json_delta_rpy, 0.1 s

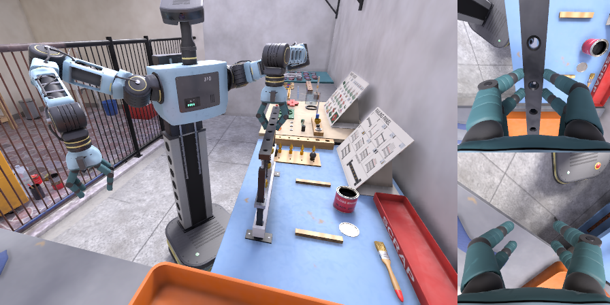R 272 -459 222, 0 1 -100, 18 98 0, 59, tips 19 -38 131, 19 37 131, -19 37 131, -19 -37 131. L 439 104 337, 0 0 -100, 76 65 1, 23, tips 19 19 130, 19 -20 131, -19 -20 131, -19 19 131. Base. Camera 955 -427 618, -73 49 -47, 57 82 -3

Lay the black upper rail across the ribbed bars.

{"left": {"grip": 0.07}}
